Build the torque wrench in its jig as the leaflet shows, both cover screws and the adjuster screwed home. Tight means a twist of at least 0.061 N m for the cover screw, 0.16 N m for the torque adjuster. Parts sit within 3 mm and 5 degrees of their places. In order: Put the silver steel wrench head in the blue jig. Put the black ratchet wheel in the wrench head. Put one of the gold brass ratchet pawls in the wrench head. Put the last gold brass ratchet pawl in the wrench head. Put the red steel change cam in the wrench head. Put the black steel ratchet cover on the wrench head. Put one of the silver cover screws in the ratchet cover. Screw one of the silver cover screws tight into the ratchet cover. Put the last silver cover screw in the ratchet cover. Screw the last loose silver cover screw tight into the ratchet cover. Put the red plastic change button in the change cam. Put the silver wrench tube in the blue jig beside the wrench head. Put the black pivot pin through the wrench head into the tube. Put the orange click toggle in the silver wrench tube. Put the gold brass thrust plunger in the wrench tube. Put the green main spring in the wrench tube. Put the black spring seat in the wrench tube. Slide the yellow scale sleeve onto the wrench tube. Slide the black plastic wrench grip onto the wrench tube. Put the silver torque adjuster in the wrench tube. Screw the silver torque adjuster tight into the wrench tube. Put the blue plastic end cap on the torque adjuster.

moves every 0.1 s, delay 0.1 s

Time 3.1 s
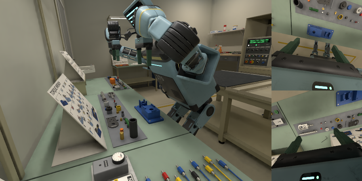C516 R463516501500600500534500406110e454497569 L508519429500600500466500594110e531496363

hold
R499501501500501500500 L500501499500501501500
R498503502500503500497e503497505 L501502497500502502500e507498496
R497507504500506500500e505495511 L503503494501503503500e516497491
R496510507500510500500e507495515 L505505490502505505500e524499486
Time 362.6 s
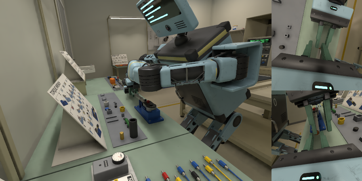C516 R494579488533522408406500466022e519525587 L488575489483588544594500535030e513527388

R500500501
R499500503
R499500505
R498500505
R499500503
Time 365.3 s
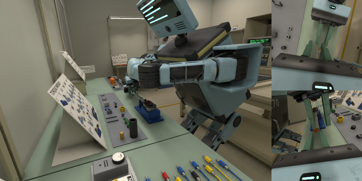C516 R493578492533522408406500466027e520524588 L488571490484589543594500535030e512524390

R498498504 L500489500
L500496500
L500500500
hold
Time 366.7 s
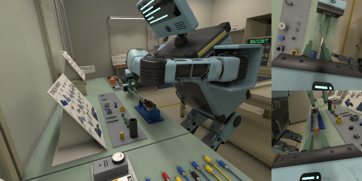C516 R491576493533522408406500466024e521523588 L490558474483588544594500535030e514518375

R491478498501499502500 L506495459
R491478493502497504500 L507494458
R491482486504494507500 L507494459
R491488480505491511504 L507495460
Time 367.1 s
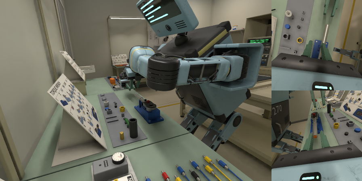C516 R488567492535525410407498464024e521521588 L493555456483588544594501535030e520518357

R492492476505490512500 L505494459
R492494475506490512500 L505494459e522499464
R493494474506490513497e473516485 L506494459e524498466
R493494473506490513500 L506494459e526500468
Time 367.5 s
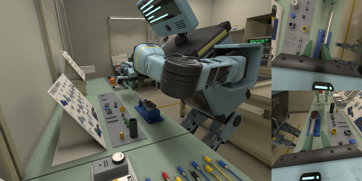C516 R485563482542538418415485450028e513528584 L497553438483588544594500535030e530518341

R492495474506491512500 L508495460e528501469
R492497475506491512500 L510498460e530503470
R493495475506490512500 L513499460e533504471
R494494475506490512500 L515499460e536504472
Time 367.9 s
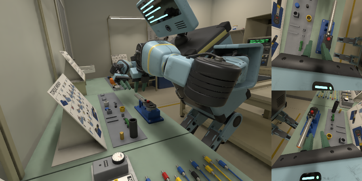C516 R482561470544554428427474436025e500533574 L501550420483588544594500535030e543519328

R494495475506490513505 L517499460e539503473
R493496475506490513500 L518499461e541503475
R493497474506490512497 L518498461e543502478
R493497474506490512500 L518498461e545501481
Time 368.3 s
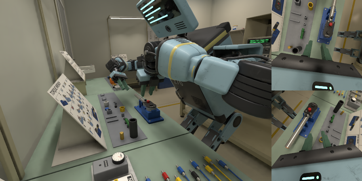C516 R479558459543568440444468423030e487534561 L509550402483588544594500535030e561521316

R494499474506491513500 L517499460
R495500473506491513500 L516499459
R497501473506490512500 L517499461
R498501473506490512500 L519500463
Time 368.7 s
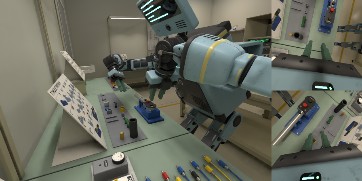C516 R477558447536580453463466413028e478532545 L518549385483588544594500535030e581521310

R500503473506490513500 L523501465
R500503473505490513500 L527501467
R499503474505490512500 L531502470
R499503474506490512500 L533502473
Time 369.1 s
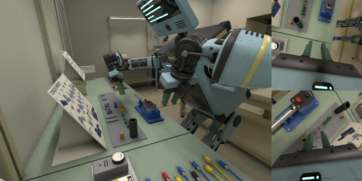C516 R477559435526590465484468407028e472528529 L528549369484588544594500535030e603521309

R499503474506490513500 L531502477
R500503473506491513500 L526501481e538497510
R500504473506491512500e497486462 L518501488e525500507
R500504472506490512500 L510500493
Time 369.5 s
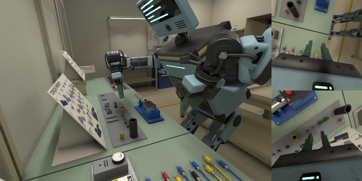C516 R477560423513596476504475403028e469524512 L542550359483588543594501535030e624518314

R499502472506490513500 L504500496
R499503473506490513500
R498502473505490513500
R498502473505490512500
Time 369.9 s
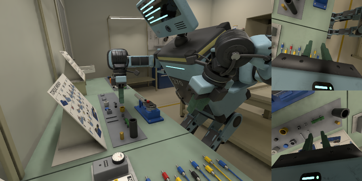C516 R478562411497599485523487404028e471518495 L545550357484589543594500535030e627518315

R498503472505491511500
R498504471505492510500
R500504472503495507500
R501505472
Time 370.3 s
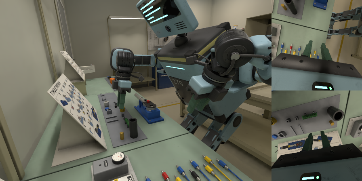C516 R477563398481598491538499408028e476514479 L545550357484589543594500535030e627518315

R501507472
R501510473
R501510476
R500509480
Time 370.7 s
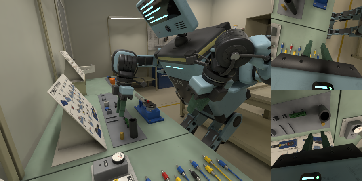C516 R478566386479597492539501408028e482516467 L545550357484589543594500535030e627518315

R500506486
R500504492
R500501496
hold
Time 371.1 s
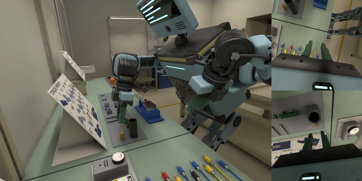C516 R478569379479597492539500408028e485517461 L545550357484589543594500535030e627518315

hold
hold
R500502500
R499505500
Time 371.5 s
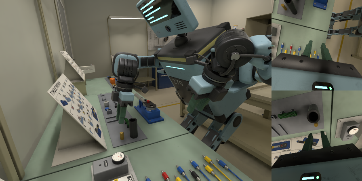C516 R478569379479597491539500408028e486517461 L545550357484589543594500535030e627518315

R500509501
R500512501500500500503
R500515500
R500517499500500500495
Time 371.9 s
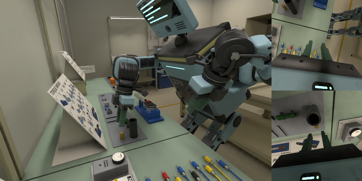C516 R478574379479597491539500408031e485519461 L545550357484589543594500535030e627518315

R500518499
R499517499
R500515499
R500513500
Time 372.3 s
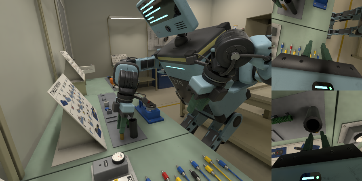C516 R478581379479597492539500408026e486523461 L545550357484589543594500535030e627518315

R500509500
R500506501
hold
R500501500
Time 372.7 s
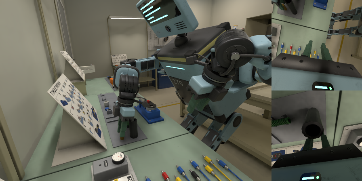C516 R478585379479597491539500408026e486526461 L545550357484589543594500535030e627518315

hold
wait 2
R500500500500501500493
hold
R500500500500500500493
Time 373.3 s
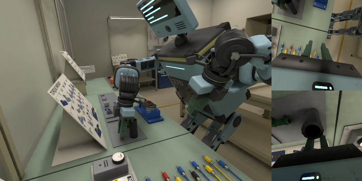C516 R478585379479597492538500408019e486526460 L545550357484589543594500535030e627518315

hold
R500500500500500500494
hold
R500500500500500500494
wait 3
R500496501
R501492501
R500486502
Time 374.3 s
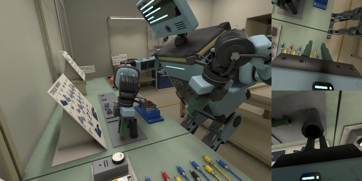C516 R478585379479597492539500408016e486525461 L545550357484589543594500535030e627518315

R499480503
R498475508
R498474513
R498478519
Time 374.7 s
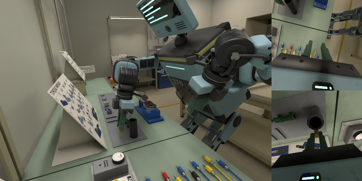C516 R478576381479597491539500408016e484521463 L545550357484589543594500535030e627518315

R499484524500501499500
R499488527498504495500
R500490528496507490500
R501492529494509488500
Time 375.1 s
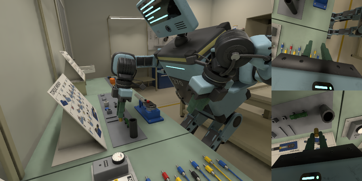C516 R477568391481598490536498407016e478517473 L545550357484589543594500535030e627518315

R502493529494509488500
R502493529495509488500
R501494528495510487500
R501495528494510487500
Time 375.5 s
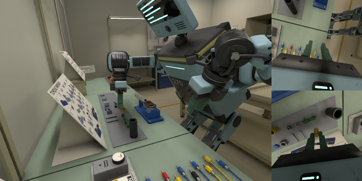C516 R477565404498599484522485404016e472520489 L545550357484589543594500535030e627518315

R503497528494510488500
R504497529495509488500
R504497529495509488500
R503497529494510488500
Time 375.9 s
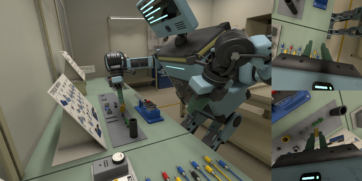C516 R478563417513596475503474403016e469525506 L545550357484589543594500535030e627518315

R502497528494510488500
R502498527495509488500
R502498527494509488500
R502498528494509487500
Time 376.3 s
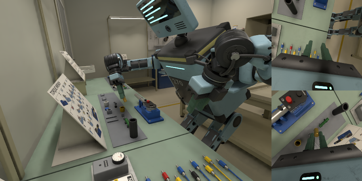C516 R478562429526590464483468407016e470531523 L545550357484589543594500535030e627518315

R503497529494509487500
R503497529495510488500e516505538
R501497528495510488500e518503537
R501497528494509488500
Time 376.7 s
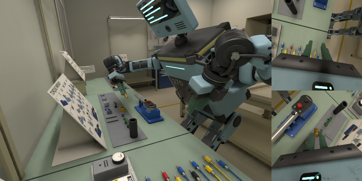C516 R479561442536580453463466414016e476535541 L545550357484589543594500535030e627518315

R502497529494509488500
R502496529494509488500
R502495528494509488500
R502497527494509488500
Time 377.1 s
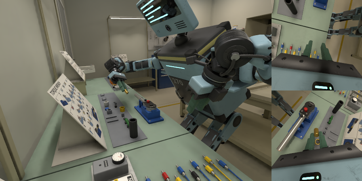C516 R479559455542568440445467423016e485536557 L545550357484589544594500535030e627517315

R502499527494510488500
R504502528494510488500
R505504528495509488500
R507505527495509488500
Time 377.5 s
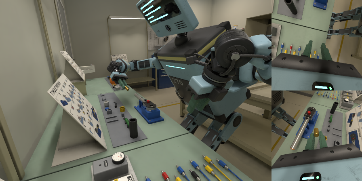C516 R480558467544555428428473436016e497535571 L545550357484589543594500535030e627517315

R508506526494509488500 L500500500
R509507526494509488500
R509508526494509488500
R508508526494510488500
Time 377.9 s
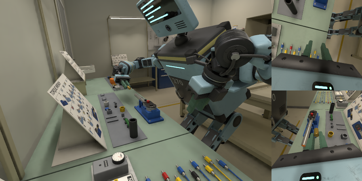C516 R483561479542540419416483449016e510530582 L545550357484589543594500535030e627517315

R508509525494510488500
R509510525495508489500
R508511524496507491500
R509515521497504494500
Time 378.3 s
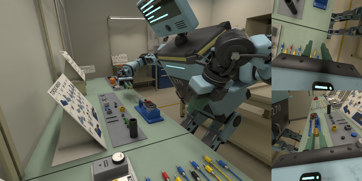C516 R486565491535526410407496462016e520522588 L545550357484589543594500535030e627517315

R511520517
R509522508
R506521500
R504515497
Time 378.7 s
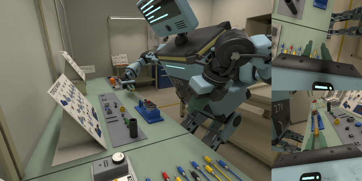C516 R490573498533522408406500466016e522519589 L545550357484589543594500535030e627517315

R502509497
R501504498
hold
hold
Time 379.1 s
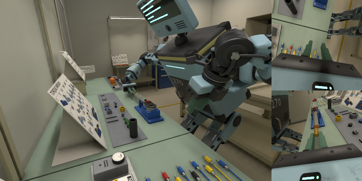C516 R491578497533522408406500466016e521522588 L545550357484589543594500535030e627517315

R500500499
R500500497
R501500495
R502500495
R502500495
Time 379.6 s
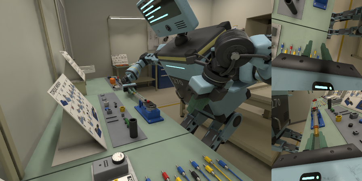C516 R491578496534522408406500466016e521522588 L545550357484589543594500535030e627517315

R501500495
R501500495
R501500495
R502500496
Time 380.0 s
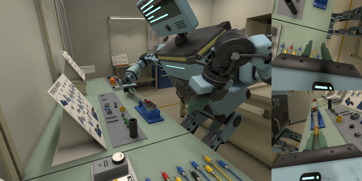C516 R492578493534522408406500466016e520523588 L545550357484589543594500535030e627517315

R502500496
R502500495
R502500495
R501500495
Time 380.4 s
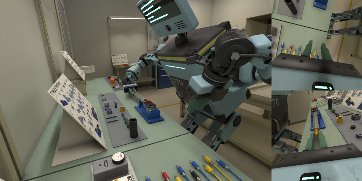C516 R493578491534522408406500466016e520523587 L545550357484589543594500535030e627517315

R501500495
R502499495
R502499495
R501500495
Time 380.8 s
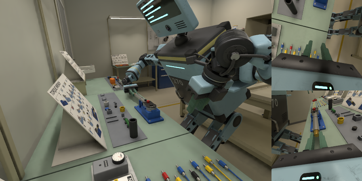C516 R493578489534522408406500466016e519524587 L545550357484589543594500535030e627517315

R501500496
hold
R500500500
hold
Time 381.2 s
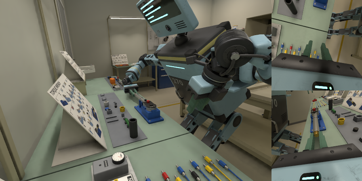C516 R494578488533522408406500466016e519525587 L545550357484589543594500535030e627517315

hold
R500500500500500500515
R500500500500500500507
hold
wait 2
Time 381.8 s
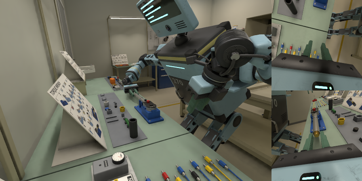C516 R494578488533522408406500466023e519525587 L545550357484589543594500535030e627517315

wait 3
R500500501500500500504
R499500503
R498500505
R498500508
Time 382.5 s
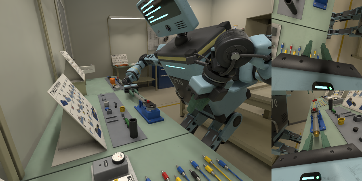C516 R494578488534522408406500466027e519525587 L545550357484589543594500535030e627517315

R497499509
R497497508
R498497506500500500503
hold
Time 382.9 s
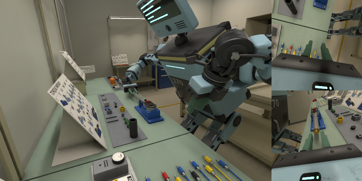C516 R492577492533522408406500466027e520523588 L545550357484589543594500535030e627517315

R500500501500500500496
R500500500
hold
hold
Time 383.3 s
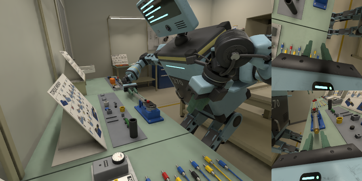C516 R492577493533522408406500466026e520522588 L545550357484589543594500535030e627517315

hold
R498497500
R496493501
R492487502501500501500
R487482501503500501500
R484480495505500501500
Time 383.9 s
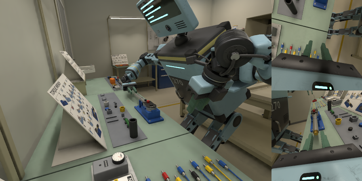C516 R490574493533523409406500466026e521521588 L545550357484589543594500535030e627517315

R482481487507500502500
R485487477508500503500
R489494470507500503500
R491498468507500502500
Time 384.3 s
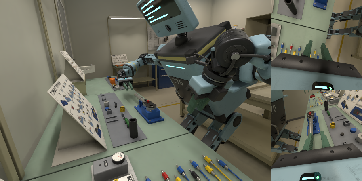C516 R483566487532533411406500466026e518523587 L545550357484589543594500535030e627517315

R491500468508501502500e478517488
R492501468508501503500e476515485
R493501467507500503500e474515483 Le500503500
R493502467507500502500
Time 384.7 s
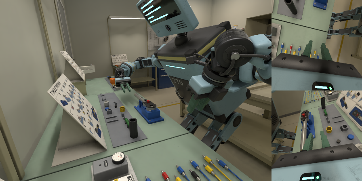C516 R480566473531545416406500466026e508532581 L545550357484589543594500535030e627517315

R492501468508500502500
R493502468508501503500
R494505468508501503500
R496507468508500503500
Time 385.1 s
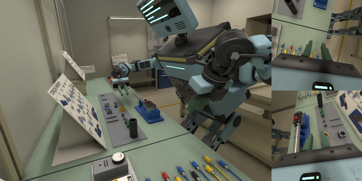C516 R477567458529555422406500466026e496537570 L545550357484589543594500535030e627518315

R497508469507500502500
R499510468507500502500
R500512468508500503500
R501513468507501503500
